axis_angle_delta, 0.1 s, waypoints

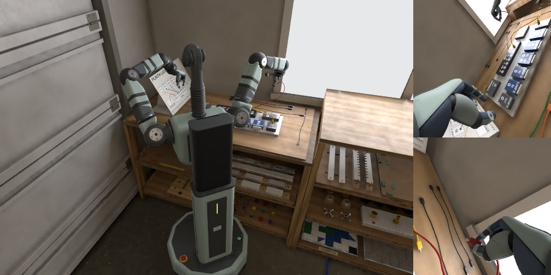R 400 -645 238, 9 -7 -99, 90 -42 11, 2, tips 13 29 105, 14 49 105, 5 38 53, -8 36 47. L 484 -39 308, -1 0 -100, -54 84 0, 13, tips 13 -21 104, 13 -57 105, 5 -37 62, -9 -34 55. Base. Camera -982 333 996, 77 -27 -58, -35 -93 -3

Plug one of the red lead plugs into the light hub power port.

right position: -0.1 0.3 0.0; rotation: -0.12 0.00 0.99 8.6; gripper: 0.0; thumb: 0.1 0.8 -0.2; index: 0.1 -0.7 -0.2; middle: 0.0 -0.1 0.0; ring: 0.0 -0.1 0.1
left position: 0.0 0.0 0.0; rotation: -0.21 -0.29 0.93 0.7; gripper: 1.4; thumb: 0.1 0.2 0.0; index: 0.0 0.0 0.0; middle: 0.0 0.0 -0.1; ring: 0.0 0.0 0.0
base: 0.0 0.0 0.0
